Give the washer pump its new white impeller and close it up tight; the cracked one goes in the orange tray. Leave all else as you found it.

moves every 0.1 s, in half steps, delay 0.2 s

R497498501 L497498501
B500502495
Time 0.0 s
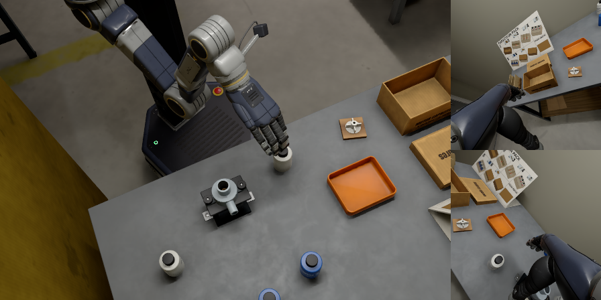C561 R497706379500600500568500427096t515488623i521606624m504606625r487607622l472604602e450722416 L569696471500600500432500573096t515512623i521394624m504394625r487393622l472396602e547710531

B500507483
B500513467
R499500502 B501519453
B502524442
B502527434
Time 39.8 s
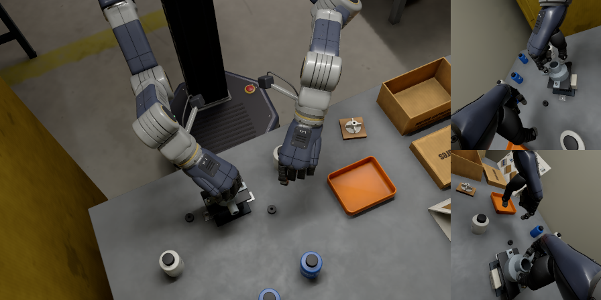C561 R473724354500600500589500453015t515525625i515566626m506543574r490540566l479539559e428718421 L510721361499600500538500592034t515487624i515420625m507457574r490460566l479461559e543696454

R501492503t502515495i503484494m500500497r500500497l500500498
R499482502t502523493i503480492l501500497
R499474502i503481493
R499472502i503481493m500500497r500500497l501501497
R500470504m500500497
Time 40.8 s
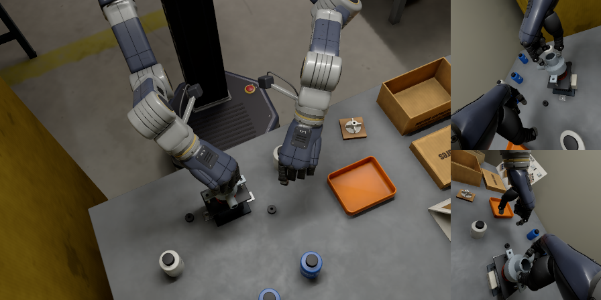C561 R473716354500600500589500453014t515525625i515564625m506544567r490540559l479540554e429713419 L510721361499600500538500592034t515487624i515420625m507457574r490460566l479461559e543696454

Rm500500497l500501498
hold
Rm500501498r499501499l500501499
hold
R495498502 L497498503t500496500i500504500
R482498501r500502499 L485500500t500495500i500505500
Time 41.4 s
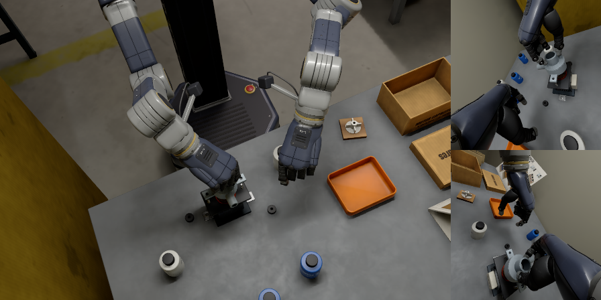C561 R473715354500600500589500453014t515525625i515564625m506544563r490541556l478541551e430713418 L510721361499600500538500592034t515487624i515420625m507457574r490460566l479461559e543696454

R465500500 L466500498t500499500i500501500
R442500498 L444498493499500497500t500495500i500505500m500500499r500500499l500500499e475488482
R420500497500502500500 L429496488t500498500i500501500m499500500r500499500l501500500
R406502500 L414494488500500500500t500496500i500505500r500500499
R399504501502502501500 L407498487t500500499i500499500r500500501l500500501
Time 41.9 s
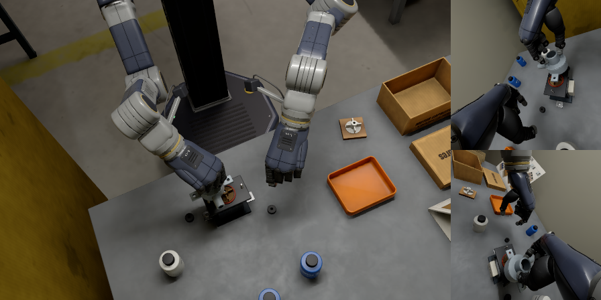C561 R464715354500600500588500453014t515525625i515564625m506545563r490543556l478542551e426714418 L501721359500600500538500592027t515482624i515425625m507457574r490460566l478461559e540695452

R406500500502502501500 L413504485t500501500
R420496497 L423510485t500501500i500499500
R439494499502502501500 L439512490
R453496501 L454510495
R472496505 L472506498
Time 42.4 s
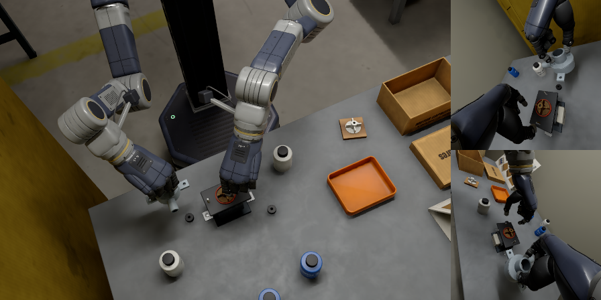C561 R439715353500600501587500451014t515525625i515564625m506545563r490543556l478542551e415716417 L478722355500600501538499592026t515482624i515425625m506457574r490460566l478461560e526692445

R487496505 L487502501
R494496504 L495500502
L499500502
R498498504
hold
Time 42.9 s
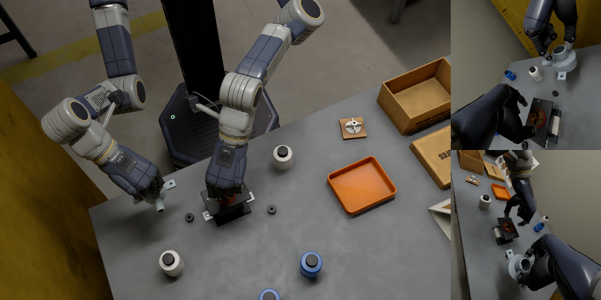C561 R433715353500600501587501451014t515525625i515564625m506545563r490543556l478542551e412716416 L472723354500600501538499592026t515482624i515425625m506457574r490460566l478461560e520692444

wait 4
R503498503
hold
R503498503
hold
hold
L503510503e503498499
L503522503
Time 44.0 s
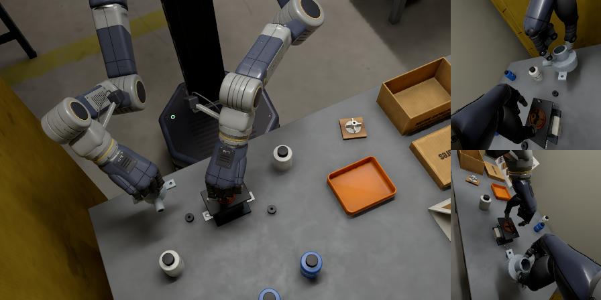C561 R433715353500600501587501451014t515525625i515564625m506545563r490543556l478542551e412716416 L472724354500600500538500592026t515482624i515425625m506457574r490460566l478461560e520692444

L503526503
L503524503
L502516501
L499508502
L499504502
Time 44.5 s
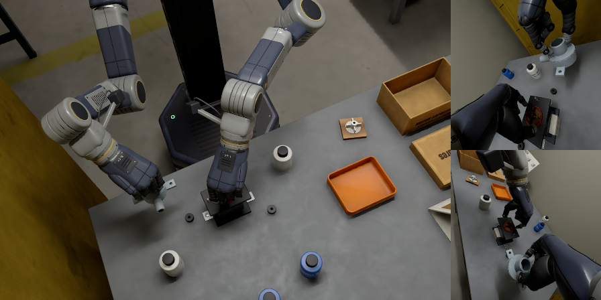C561 R433715353500600501587501451014t515525625i515564625m506545563r490543556l478542551e412716416 L472729354500600500538500592026t515482624i515425625m506457574r490460566l478461560e521694444

L501502503
hold
hold
L502500505t500496500i500504500
L501502507t500488500i500512500
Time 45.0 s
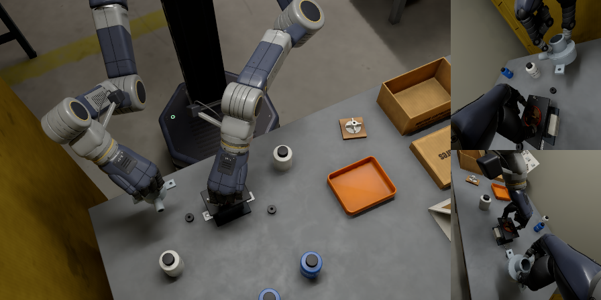C561 R433715353500600501587501451014t515525625i515564625m506545563r490543556l478542551e412716416 L472731353500600500538500592026t515482624i515425625m506457574r490460566l478461560e520695444

Lt500488500i500512500
Lt500489500i500513500
Lt500490500i500506500
Lt500497500i501506500
Lt500496500i500501500
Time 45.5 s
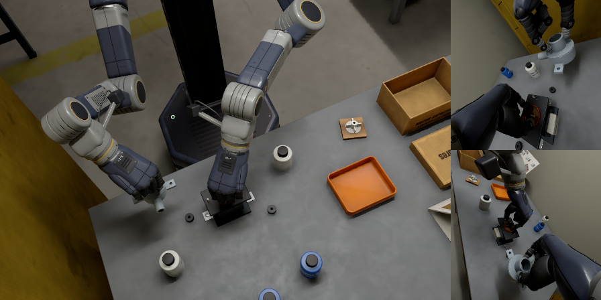C561 R433715353500600501587501451014t515525625i515564625m506545563r490543556l478542551e412716416 L472731354500600500538500592006t515469624i515438626m506457574r490460566l478461560e521695445

Lt500497498i501507498r500500499l501500499
L501488503t501490497i502513496m501500497r500500497l501500498
L502476501t502485494i503519493l501500497
L502468501t502484494m500500497r500500497
L503468503t502483494m500500497r500500497l500500497
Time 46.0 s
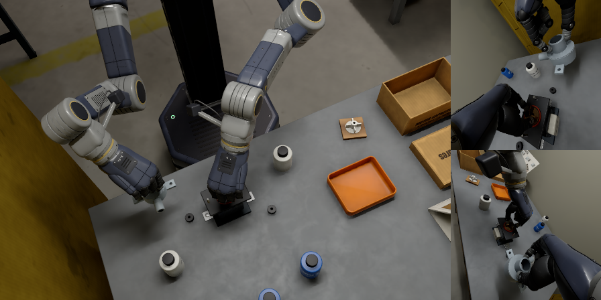C561 R433715353500600501587501451014t515525625i515564625m506545563r490543556l478542551e412716416 L472730354500600500538500592002t515466624i516441626m506457573r490460565l479461559e521695444

L503476503m500500497r500500497
L503484503i503517493m500500497r500500497l500500498
L501490503m500500497r500500497l501499498
L498492504
Li503517494m500500497r500499497l500499498
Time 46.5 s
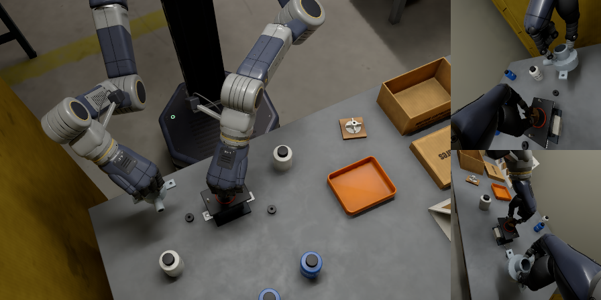C561 R433715353500600501587501451014t515525625i515564625m506545563r490543556l478542551e412716416 L473724353500600500538500592001t516465624i516442625m506456568r490460561l479461555e520691444

hold
Lm500500497l500500498
hold
L505498504m500499498r499499499l500499499
L517500506
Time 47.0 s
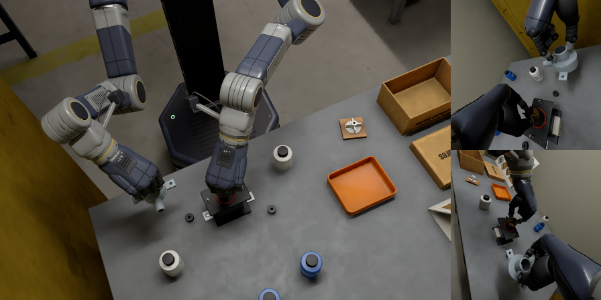C561 R433715353500600501587501451014t515525625i515564625m506545563r490543556l478542551e412716416 L472723354500600500538500592001t516465624i516441626m507456565r490459557l479460552e520691443

L535502509500498500500
L559502511500496500500r500499499l500499499
L575502514498496499500
L588506513498496499500e552512521
L595514512500496500500e552512526
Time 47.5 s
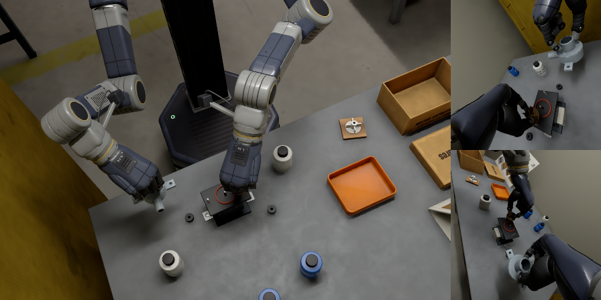C561 R433715353500600501587501451014t515525625i515564625m506545563r490543556l478542551e412716416 L482724355500600500537500593002t516465624i516441626m507455563r490458556l478458551e525693445

L598518511500496500500e546514525
L600520512500496500500e541518527
L599522514500496500500e540516529
L596522515500496500500
L596522515498496499500
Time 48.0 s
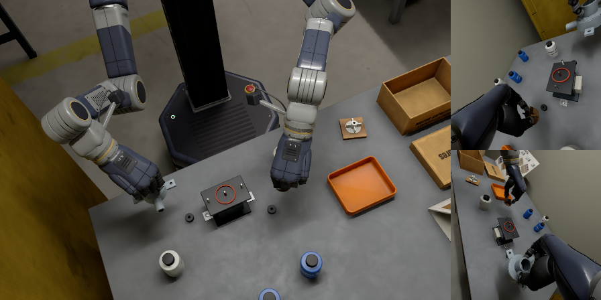C561 R433715353500600501587501451014t515525625i515564625m506545563r490543556l478542551e412716416 L508728357500600500533500594002t516465624i516441626m507455563r490458556l478458551e539697453

L598522516498496499500
L598522516498494499500
L596520517
L586518514500496500500e518498514
L575514509e512490508
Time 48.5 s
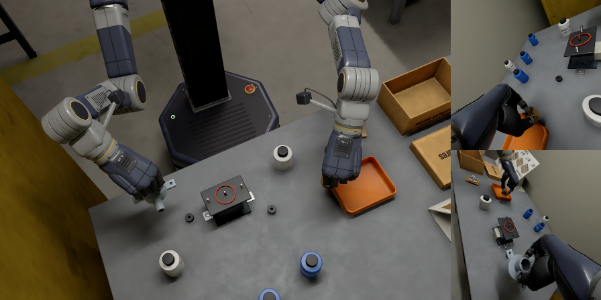C561 R434715353500600501587501451014t515525625i515564625m506545563r490543556l478542551e412716416 L535735360501600498529501596002t516465624i516442626m507455563r490458556l478458551e549702460

L557510506499498497500e507490503
L540506505
L521504503500498500500
L510502502500498500500
hold
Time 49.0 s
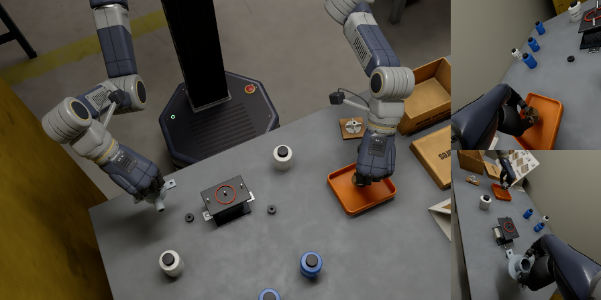C561 R434715353500600501587501451014t515525625i515564625m506545563r490543556l478542551e412716416 L552738362501600498527501596002t516465624i516442626m507455563r490458556l478458551e552701463

L501500503
hold
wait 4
L497498503
hold
hold
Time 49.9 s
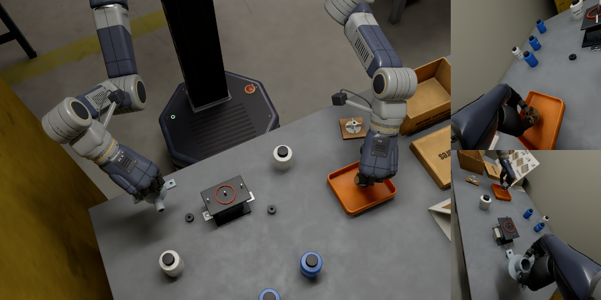C561 R434715353500600501587501451014t515525625i515564625m506545563r490543556l478542551e412716416 L552739362501600498526501597002t516465624i516442626m507455563r490458556l478458551e552701463

hold
L499510502
L500524500
L500534500
L499532502
L500522504
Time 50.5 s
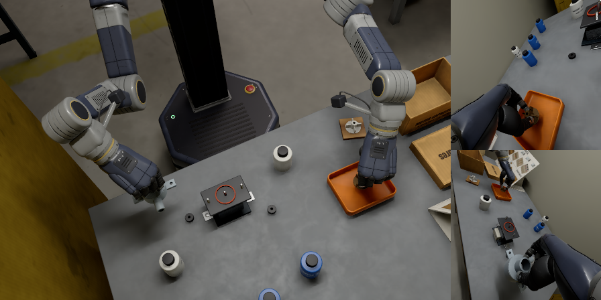C561 R434715353500600501587501451014t515525625i515564625m506545563r490543556l478542551e412716416 L552742361501600498526501597002t516465624i516442626m507455563r490458556l478458551e552702463

L498510504
L498504504
L499502502
L499500502
hold
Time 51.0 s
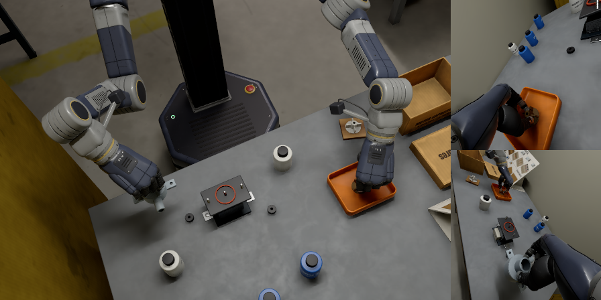C561 R434715353500600501587501451014t515525625i515564625m506545563r490543556l478542551e412716416 L552747361501600498526501596002t516465624i516442626m507455563r490458556l478458551e551704463

hold
hold
L500502504t500492498i501509497
L499504506t500499500i500501500
Lt500502500i500498500
Rt503523493i503481494 L498496504t500502500i500497500
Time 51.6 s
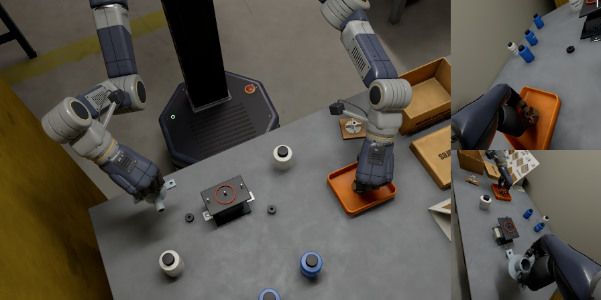C561 R434715353500600501587501451014t515525625i515564625m506545563r490543556l478542551e412716416 L552748362501600498526501596003t516466624i516441626m507455563r490458556l478458551e551705463

L499482502t500503500i500496500
L498466505t500508500i499491500m500500502r500501502l500501501
L497452525500506500500t500513500i499486500m500501505r500502506l501503503
L498452548500514500500m500501504r500500505l501502506
Rt502521494 L501472577502522501500m500501507r500501503l500501504
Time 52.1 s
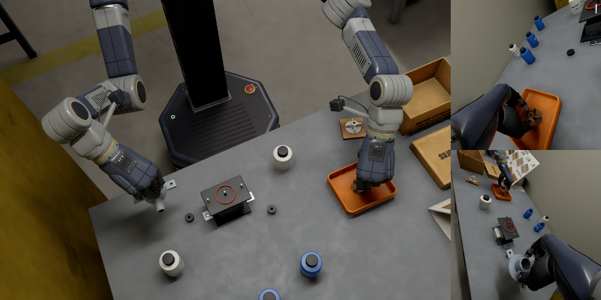C561 R434715353500600501587501451013t515526624i515565626m506545563r490543556l478542551e412716416 L552743362502600498527501596012t515472624i515434626m507455564r490458557l478458551e551704464

L502494599502528501500m500500506r500500502l500500502e537532565
L503504606501532503500m500500506r500500502l500500502e533534572
L504506605504532502500r500500502
L502506593504530502500r500500502
L502504580504526502500r500500502l500500502
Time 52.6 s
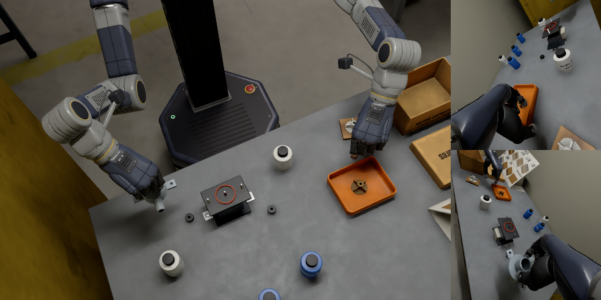C561 R434715353500600501587501451013t515526624i515565626m506545563r490543556l478542551e412716416 L553739385501600498548501588026t515481624i515424626m507456573r490459562l478460557e560710479

L503502563504520502500r500500502
L500500548502516501500r500500502
L500500530502510501500
L499500517502506501500l501501501
L499498508
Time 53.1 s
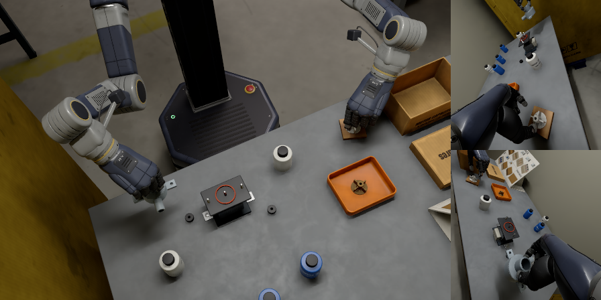C561 R434715353500600501587501451013t515526624i515565626m506545563r490543556l478542551e412716416 L554740403501600499564500577026t515482624i515424626m507456574r490459565l478460559e563716491

L498498505
L498498504
hold
L499498502
hold
L499500502
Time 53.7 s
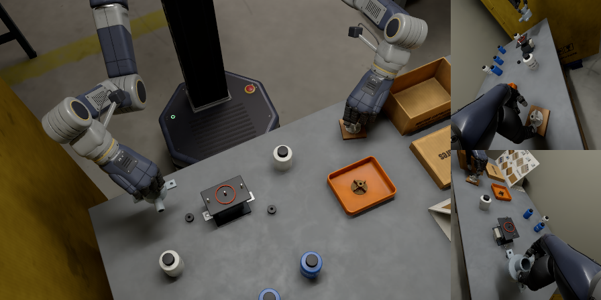C561 R434715353500600501587501451013t515526624i515565626m506545563r490543556l478542551e412716416 L554740405500600500566500575026t515482624i515424626m507456574r490459566l479461560e563717492

L500510500
L503520499500502500500
Rt501520494i504479493 L503524499
L500524500
L499518502
L497508501
